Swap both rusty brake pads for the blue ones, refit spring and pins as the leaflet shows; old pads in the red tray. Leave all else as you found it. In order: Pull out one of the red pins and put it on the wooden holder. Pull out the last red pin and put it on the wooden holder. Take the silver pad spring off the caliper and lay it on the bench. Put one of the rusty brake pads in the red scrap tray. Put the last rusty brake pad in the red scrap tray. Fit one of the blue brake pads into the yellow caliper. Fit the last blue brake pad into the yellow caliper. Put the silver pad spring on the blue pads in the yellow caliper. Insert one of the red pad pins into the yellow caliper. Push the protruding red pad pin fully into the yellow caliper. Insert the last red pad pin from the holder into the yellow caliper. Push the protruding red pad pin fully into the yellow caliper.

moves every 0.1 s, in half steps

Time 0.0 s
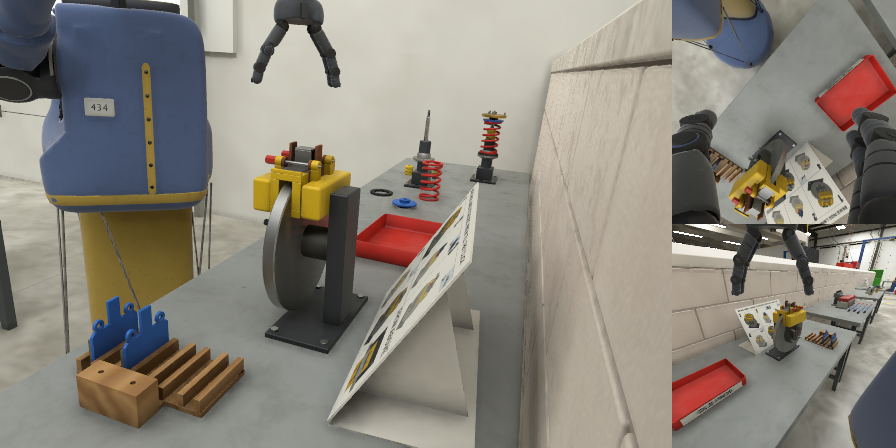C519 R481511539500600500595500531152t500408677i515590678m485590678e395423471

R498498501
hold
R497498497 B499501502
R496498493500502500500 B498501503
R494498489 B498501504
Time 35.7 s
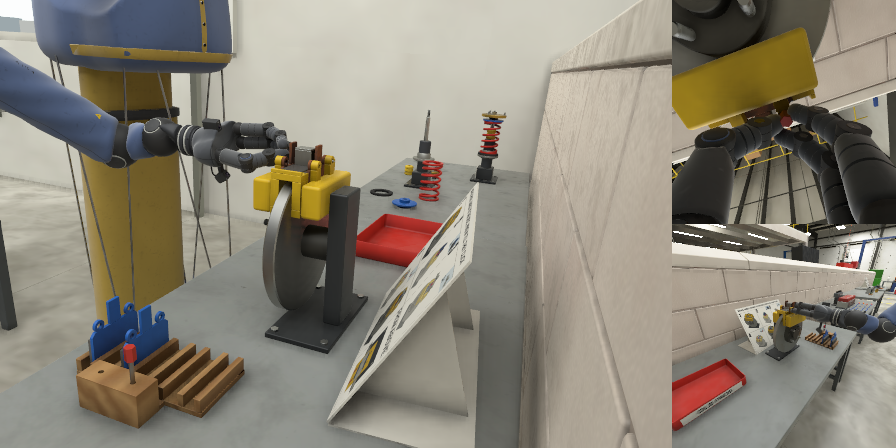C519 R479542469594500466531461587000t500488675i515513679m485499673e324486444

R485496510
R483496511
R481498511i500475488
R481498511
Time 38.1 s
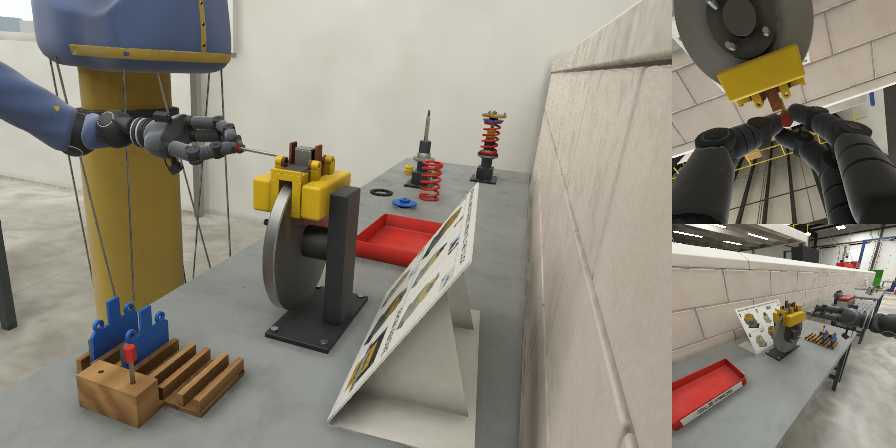C519 R452541476594502466532460586000t500488676i515513679m485500674e305479446

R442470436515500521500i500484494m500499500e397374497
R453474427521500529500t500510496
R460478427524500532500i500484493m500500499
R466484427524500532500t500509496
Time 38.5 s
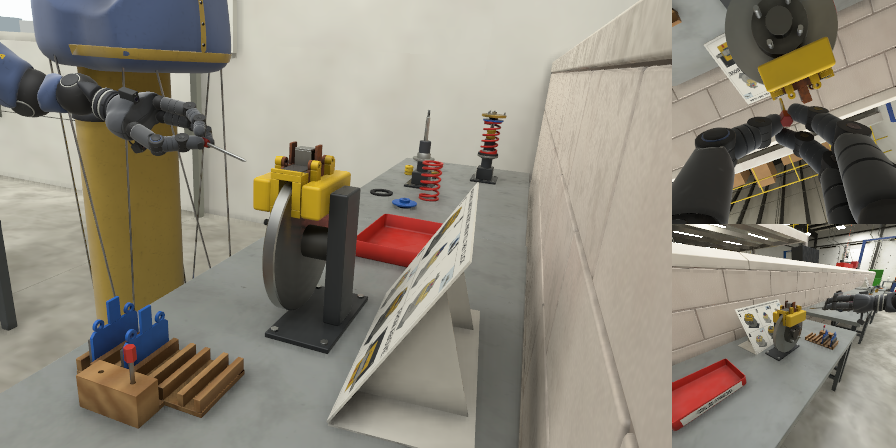C519 R442537461591524467541456580000t500488676i515514679m485501674e284454447

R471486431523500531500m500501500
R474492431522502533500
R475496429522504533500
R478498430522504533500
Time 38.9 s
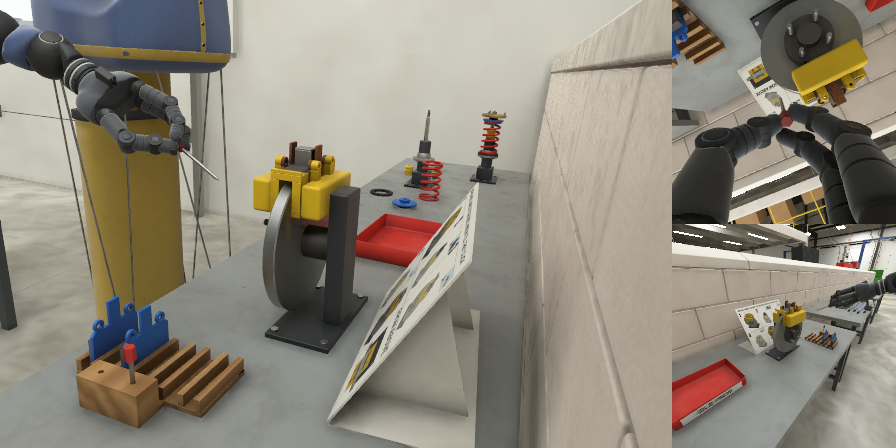C519 R436537446583548471552454571000t500488676i515513679m485501674e271438453

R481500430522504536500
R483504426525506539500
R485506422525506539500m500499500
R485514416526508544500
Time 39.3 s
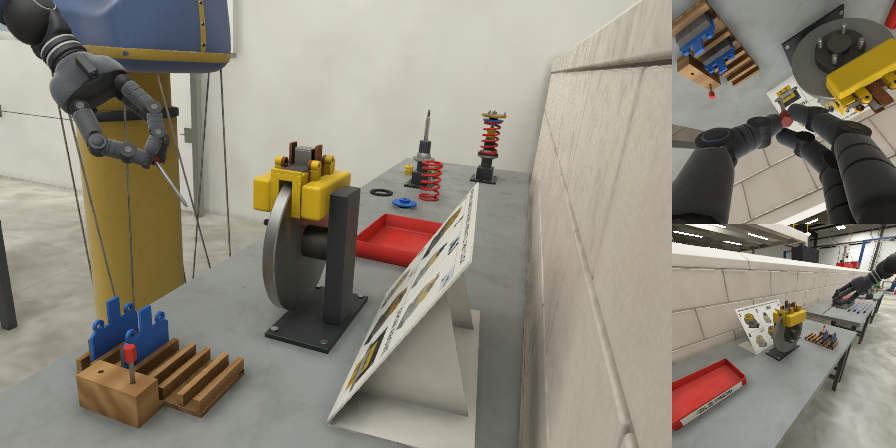C519 R431539430567571478566457562000t500488676i515513679m485501674e272435452

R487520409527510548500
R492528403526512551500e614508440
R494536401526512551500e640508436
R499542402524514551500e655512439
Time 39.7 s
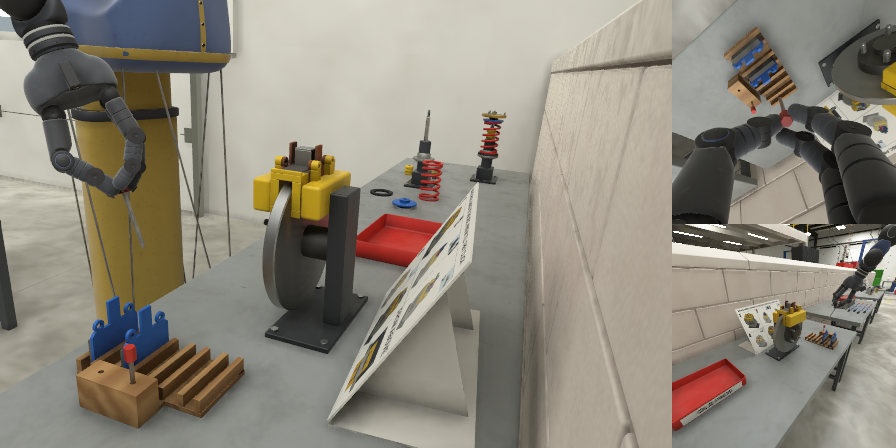C519 R427546410538592490582471549000t500488676i515513679m485501674e292437441

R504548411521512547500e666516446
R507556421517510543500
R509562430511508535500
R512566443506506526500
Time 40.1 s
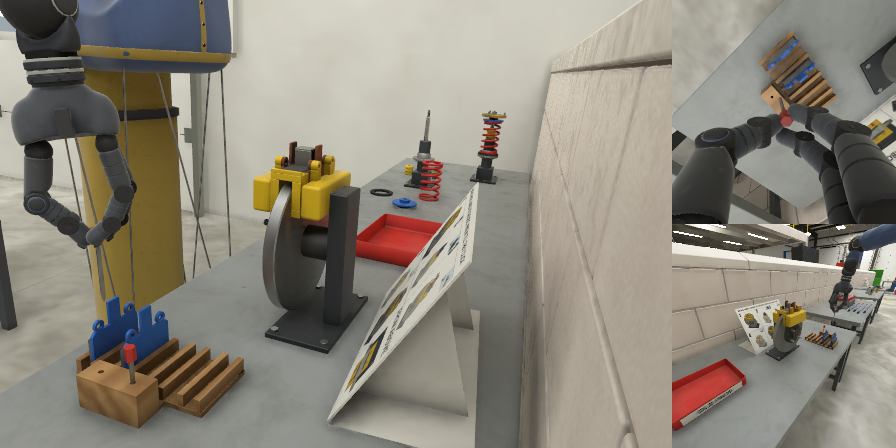C519 R427560390508600502592492539000t500488676i515513679m485501674e329442432

R515558464
R513542484
R507520496
hold
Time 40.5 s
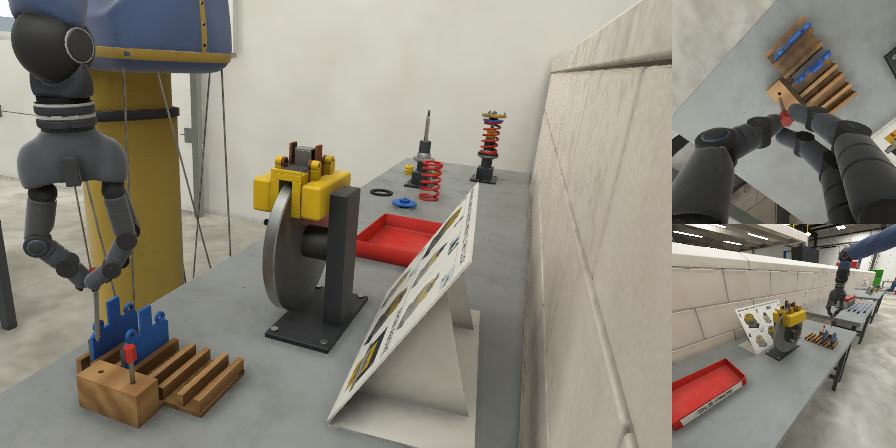C519 R429568386504600503592495538000t500488676i515513679m485501674e334445432

R503498503498500501500
hold
hold
R494518502499500496500
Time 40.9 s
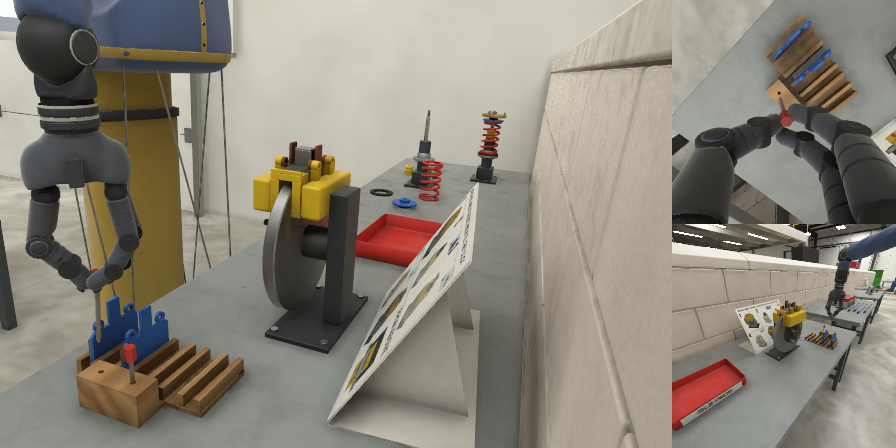C519 R429568386503600503592496538000t500488676i515513679m485501674e335445432

R487536503500500490500
R484540503498500488500
R491532502498500491500e485514504
R498524501
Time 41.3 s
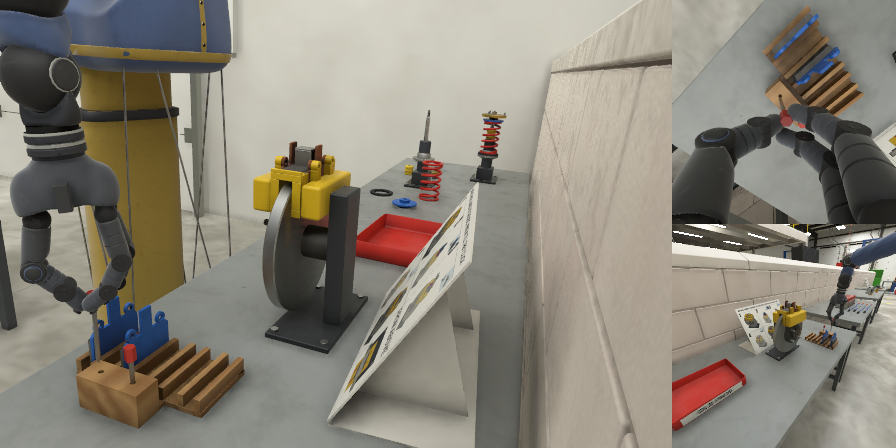C519 R427577386509600502592491538000t500488676i515513679m485501674e330448432

R501518502
R501516502
R501514502
R500508503
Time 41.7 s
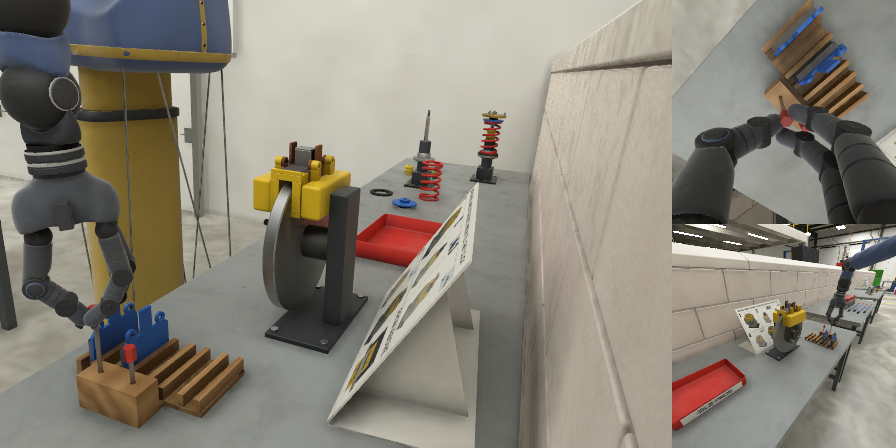C519 R428581385510600502592490538000t500488676i515513679m485501674e332450433

R500500503
hold
hold
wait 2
R500494503
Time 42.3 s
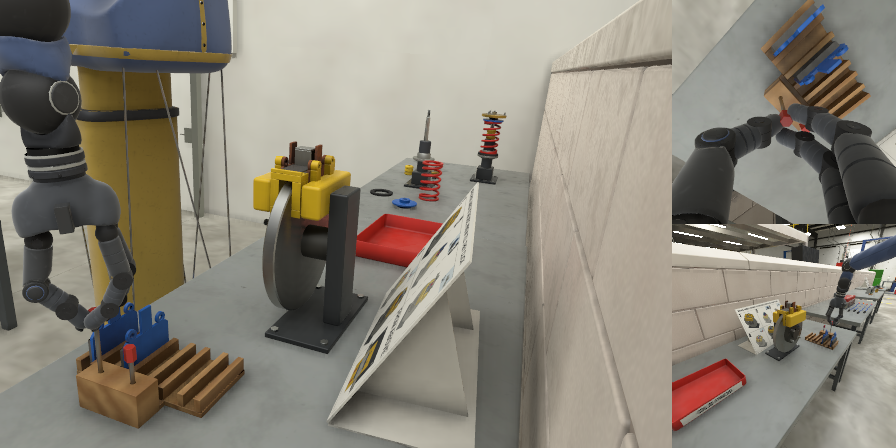C519 R428582385510599502592490538000t500488676i515513679m485501674e332450433

hold
hold
hold
R500516503
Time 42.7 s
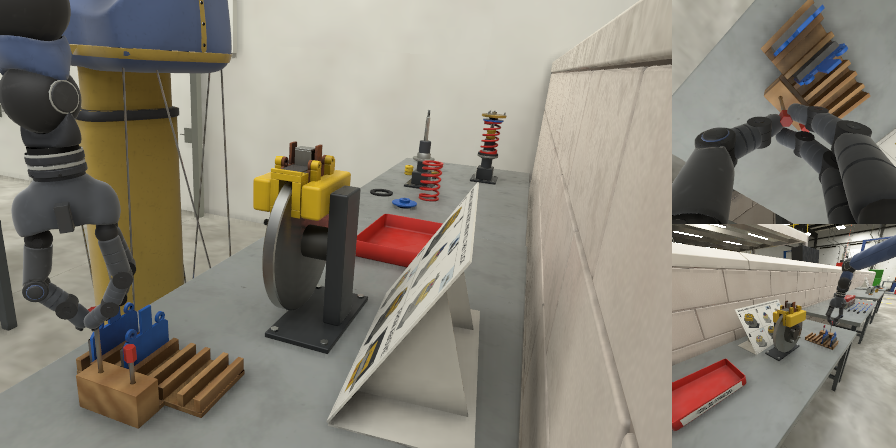C519 R428582385510599502592490538000t500488676i515513679m485501674e332450433

R498538504
R499548506
R498540504
R500522503
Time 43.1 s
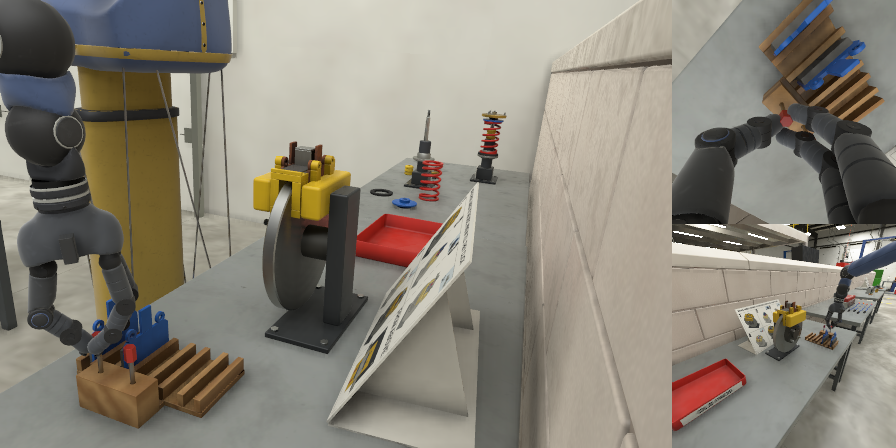C519 R427592386510600502592490538000t500488676i515513679m485501674e335455433

hold
hold
Rt500508497i500483493
Rt500506498i500487495
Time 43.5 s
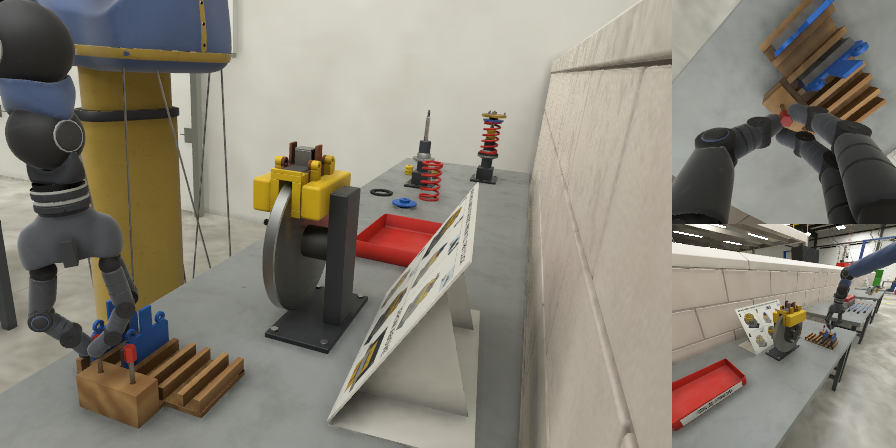C519 R427592386510599502592490538000t500487676i515513679m485501674e334455433

Rt500502499i500496498
Rt500499500i500501500m500501500
Rt500498500i500502500m500503500
Rt500497500i500503500m500504501
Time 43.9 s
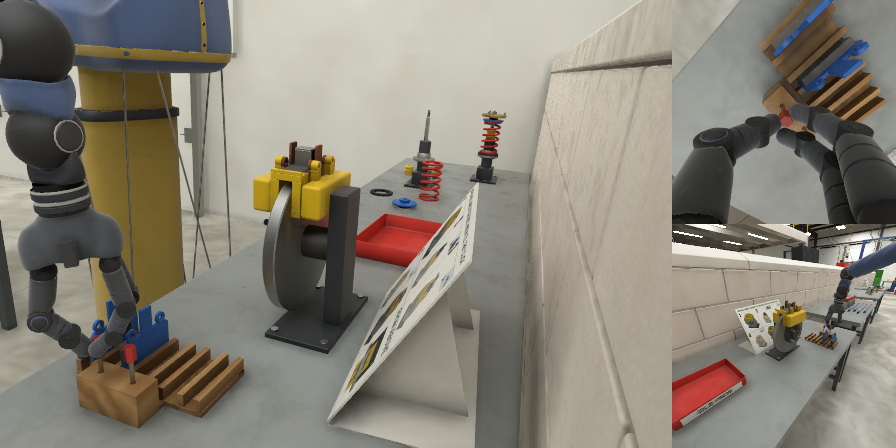C519 R428592386510599502592490538002t500485676i515516679m485502674e334455433

Rt500496499i500504499m500505500
Rt500488500i500510499m500517502
Rt500488500i500511499m500521503
Rm500518503
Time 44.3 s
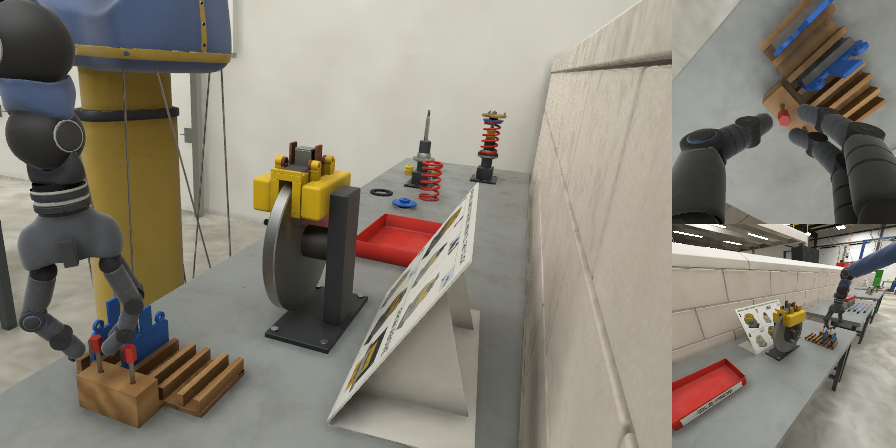C519 R428592386510599502592490538027t500474676i515525678m485520677e334455433

Rt500496500i500504500m500510502
Rm500505501
hold
R500492503
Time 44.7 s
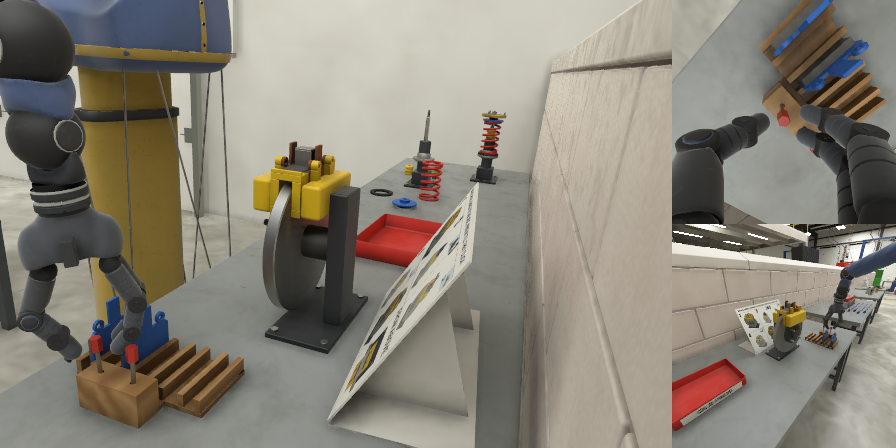C519 R428592386510599502592490538033t500471676i515528678m485527678e334455433

R500472503
R502450506e499478496
R516428523500498500500
R533418543500492500500
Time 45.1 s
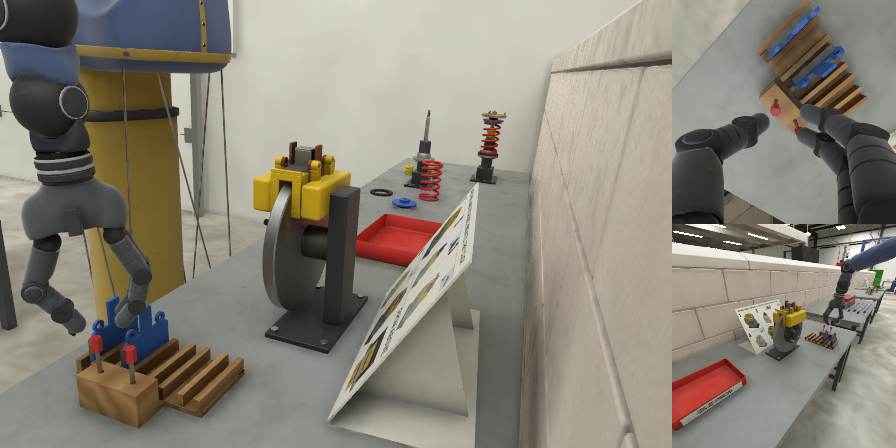C519 R431578390510599501591490540034t500471676i515528678m485527678e332449432

R550416560498486501500
R560420570500480503500
R566424573498476504500
R565424576498472504500e546470493
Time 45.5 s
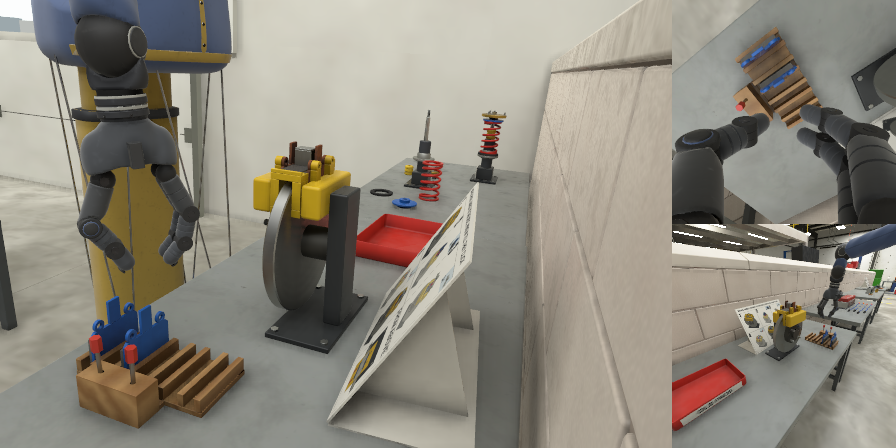C519 R442565403509600501585492553034t500471676i515528678m485527678e335445432

R565424576498470504500
R564422574498470504500
R562424575499470506500
R562424575499468506500
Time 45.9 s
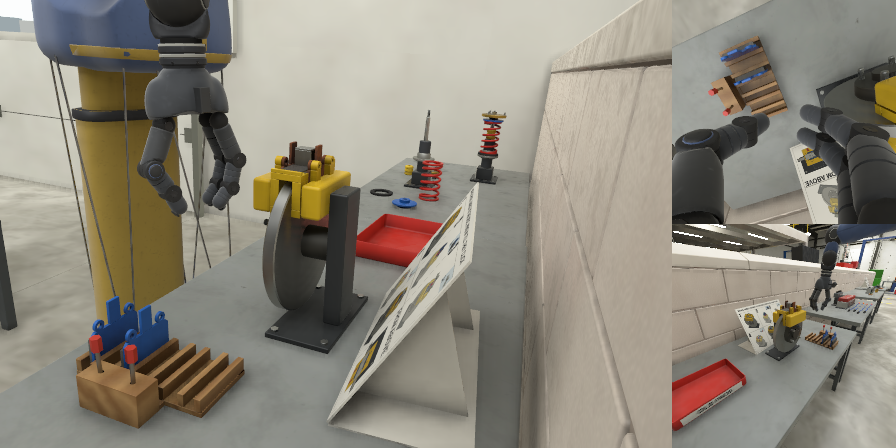C519 R457547420505600501569496573034t500471676i515528678m485527678e348437430

R565424576498468504500
R567426577498468504500e575464500
R565428579499470506500
R568430579499472506500
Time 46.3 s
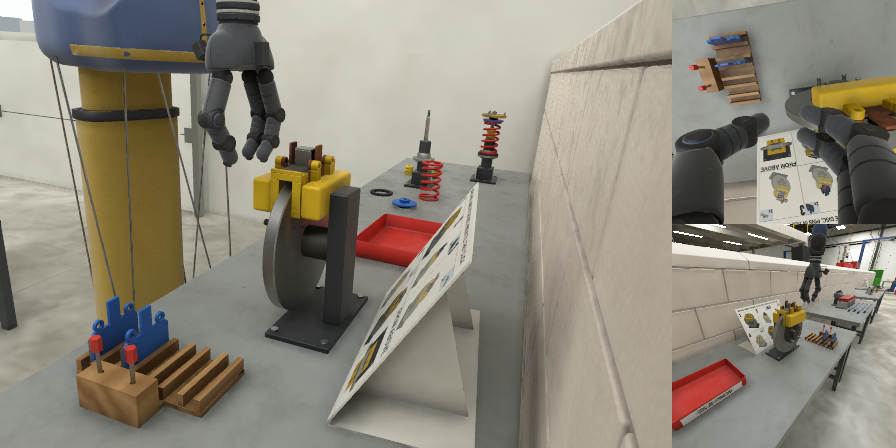C519 R469534434503600500553498585034t500471676i515528678m485527678e359431431

R569436580499474506500
R570446585500476503500e584460514
R570464585500480503500e585436518
R565480579500486503500e587424524
